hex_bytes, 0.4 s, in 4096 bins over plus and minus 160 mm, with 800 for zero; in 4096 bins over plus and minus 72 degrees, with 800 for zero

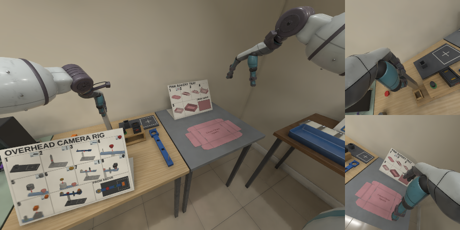R 350 177 607, 0 100 0, -42 0 91, 119, tips 21 -13 152, 30 130 154, 6 130 155. L -398 355 571, 0 100 0, 42 0 -91, 19, tips 21 -38 153, 30 -77 154, 6 -77 154. Base. Head -25 33. Camera 1424, 0 55 83, 100 0 0

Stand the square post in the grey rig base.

800800800800800800000800800800800800800800800800AC44717EE8087FD7E8F6B800800800800800800800800800800800800800800
